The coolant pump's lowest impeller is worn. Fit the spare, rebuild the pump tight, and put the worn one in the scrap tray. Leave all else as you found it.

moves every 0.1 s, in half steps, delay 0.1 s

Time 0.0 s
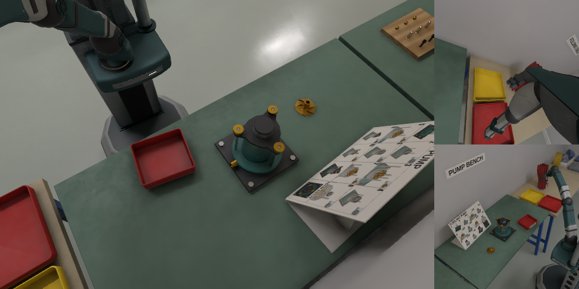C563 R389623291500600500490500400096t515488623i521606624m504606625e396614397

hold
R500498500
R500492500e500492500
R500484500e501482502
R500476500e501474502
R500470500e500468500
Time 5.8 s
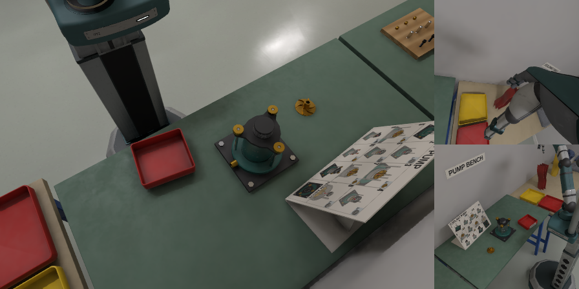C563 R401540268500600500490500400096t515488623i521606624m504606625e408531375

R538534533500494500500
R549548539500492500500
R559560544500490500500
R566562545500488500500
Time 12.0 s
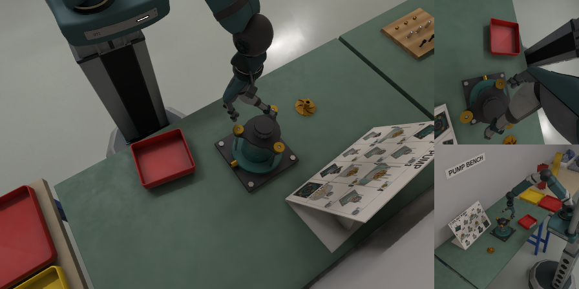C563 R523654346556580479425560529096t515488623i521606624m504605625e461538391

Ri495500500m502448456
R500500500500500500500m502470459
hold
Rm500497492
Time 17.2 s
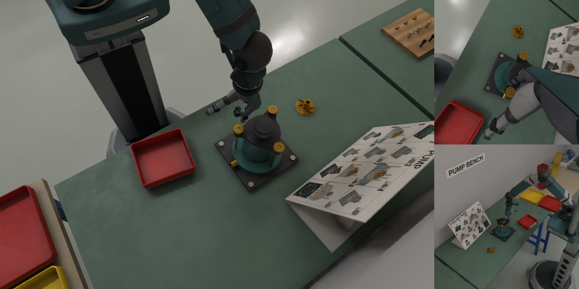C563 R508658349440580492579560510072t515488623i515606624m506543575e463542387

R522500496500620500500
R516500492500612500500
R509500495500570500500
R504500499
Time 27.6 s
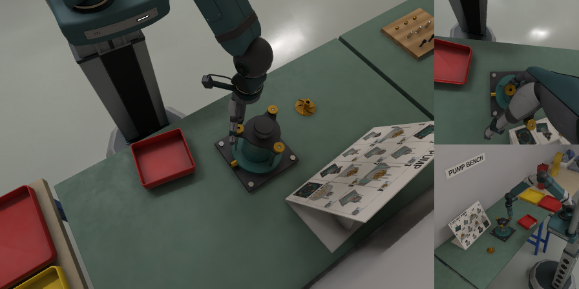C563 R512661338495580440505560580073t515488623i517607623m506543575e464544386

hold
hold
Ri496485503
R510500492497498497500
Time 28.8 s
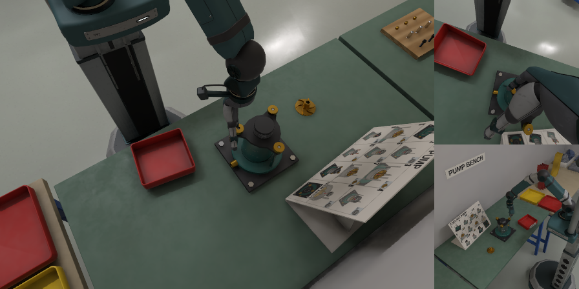C563 R509659336496580440504560580065t515488623i513592627m506543575e461542385

R499494541500620500500
R508498538500620500500i502507498
R516500530500620500500
R522502524500620500500
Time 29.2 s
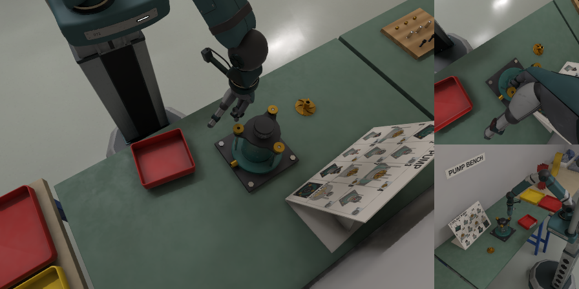C563 R506658346451580465565560546071t515488623i515604624m506543575e461540388

R526502512500618500500
R527500503500618500500
R524500495500620500500
R518500491500620500500
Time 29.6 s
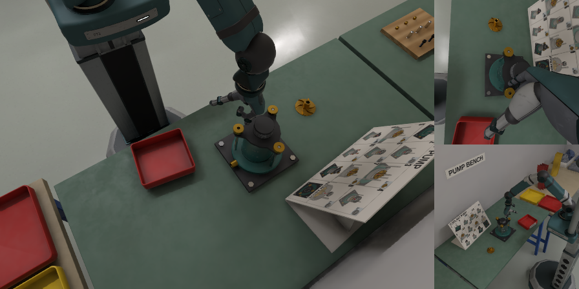C563 R511658351442580516577560479072t515488623i516605624m506543575e463543386

R512498487500618500500
R506498487499618498500
R500500489499618498500
R497500493500618500500
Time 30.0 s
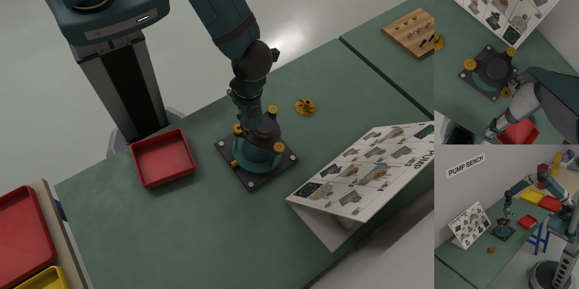C563 R515658350476580555532560427072t515488623i516606624m506543575e462543384

R497498497500618500500
R499498503500620500500
R500500506500620500500
R505500509500618500500
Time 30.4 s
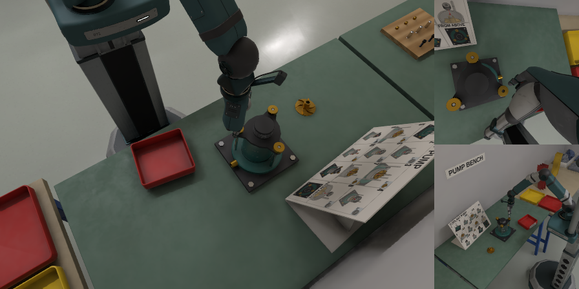C563 R516658349527580554463560429072t515488623i516606624m506543575e459539386

R510504509500618500500
R514510508500620500500
R521512499500618500500
R524512489500614500500
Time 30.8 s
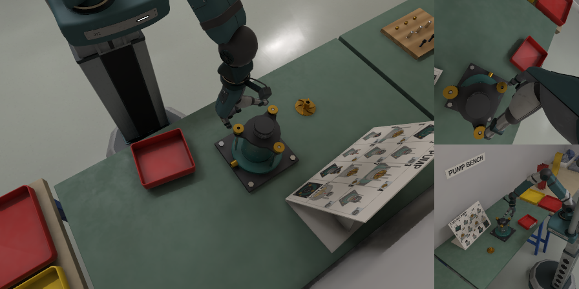C563 R520659349559580512422560484072t515488623i516606624m506543575e460538389

R520508480500578500500
R512504476
R504502488500468500500
R500502504500412500500
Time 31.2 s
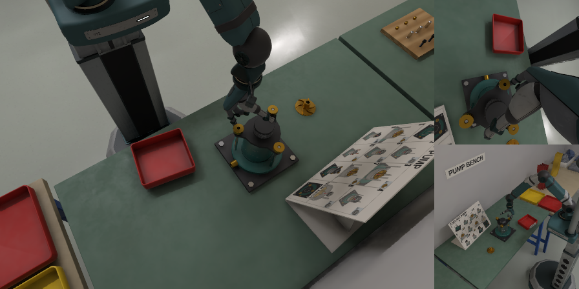C563 R524660345556580479425560529073t515488623i514609622m506543575e464541389

R496502512499384498500i504495502
R494500513499378498500i505494503
R492500512499378498500i505493504
R491502510499378498500i506491504
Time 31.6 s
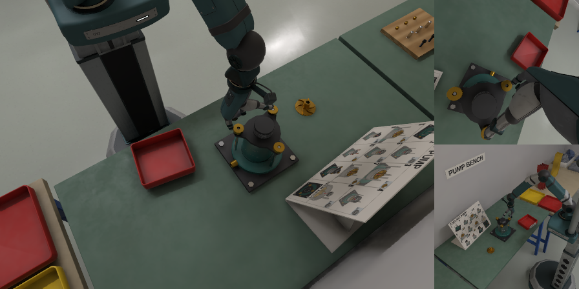C563 R522661349555580522425560472074t515488623i512611621m506543575e462541388

R489502511499376498500i505489505
R489502511499376498500i505489505
R487502511499378498500i504489504
R480502510499378498500i501489504
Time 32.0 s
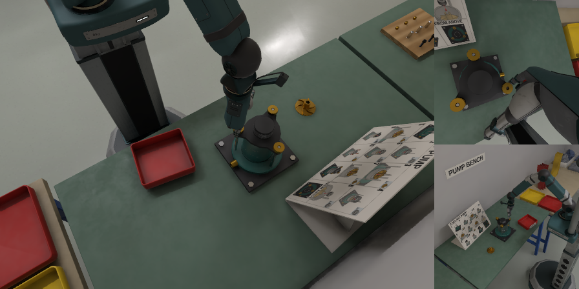C563 R518661352518580558475560424073t515488623i518609623m506543575e461541386

R474500505500378500500i500490503
R470500501501378502500
R473500495501380502500i497493502
R474500493501380502500i496493502
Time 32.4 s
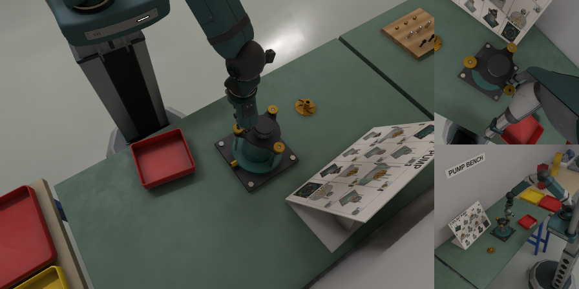C563 R512661352467580550545559433071t515488623i522604625m506543575e462542385

R476500488501380502500i495494502
R476500481501382502500i494494501
R481500484501420502500i493494501
R489500489501468502500i493495501
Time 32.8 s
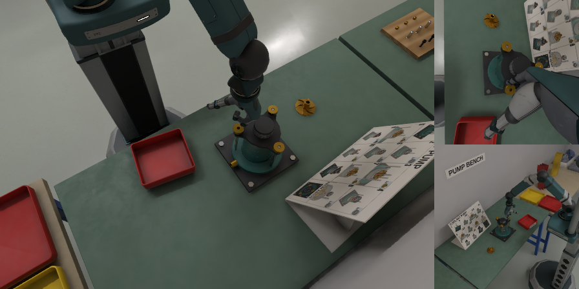C563 R508661348440580506580560492071t515488623i521604625m506543575e463543385

Ri492496500
R496500491500500500500i491498500
Ri490499499
R498500490499500498500
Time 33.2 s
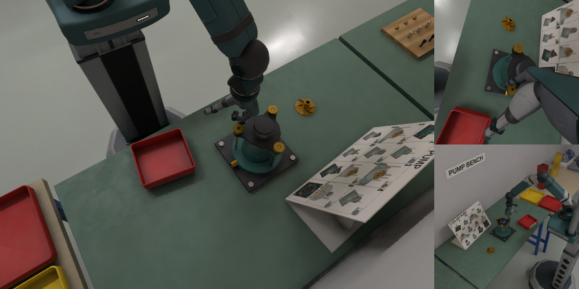C563 R506661348439579497579561504070t515488623i521601626m506543575e463543385

R495500482499468498500i490500499
R492500473499424498500i489500499
R488498496499460498500i489499499
R482496532499544498500i488496500
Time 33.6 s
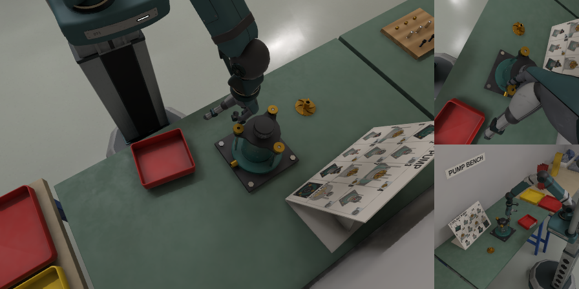C563 R506661346442580481575561526072t515488623i518607624m506543575e463543385

R498486546499598498500i492494501
R526474535500614500500i496496501
R550470519500614500500i500501500
R564470510500614500500i504502500
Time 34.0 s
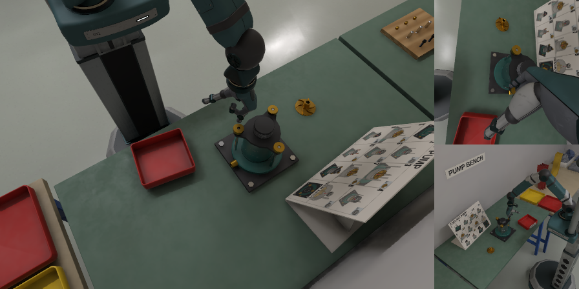C563 R506658354441580512578560484070t515488623i510603624m506543575e461540388

R571478507500614500500i504503500
R576490508500614500500i504502500
R575498512500614500500i502501500
R574500519500614500500
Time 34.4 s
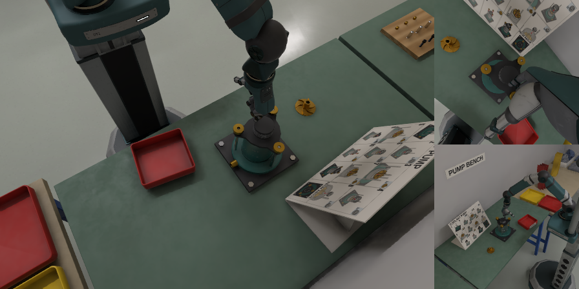C563 R523653358470580553539561431071t515488623i514604624m506543575e464542389

R562500523499612498500
R552498525499612498500
R537500524500614500500
R524504523500614500500
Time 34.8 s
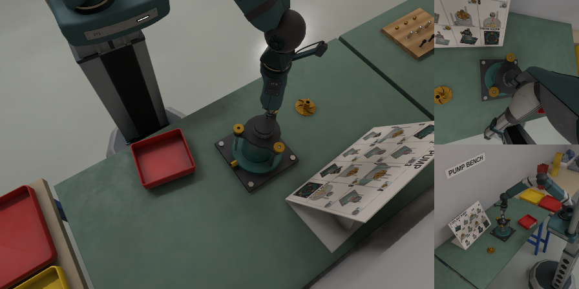C563 R539653363519580557474560424072t515488623i515605624m506543575e468544392

R514514520500612500500
R511524517500612500500
R514532510500614500500
R522534502500612500500
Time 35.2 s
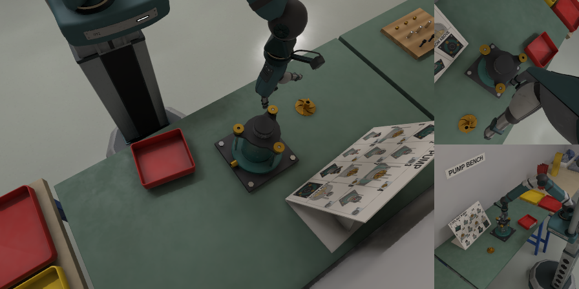C563 R544656366555580524426560469072t515488623i515605624m506543575e471544396

R524526491500578500500
R523512481500532500500
R513504489500472500500
R504502505499418498500
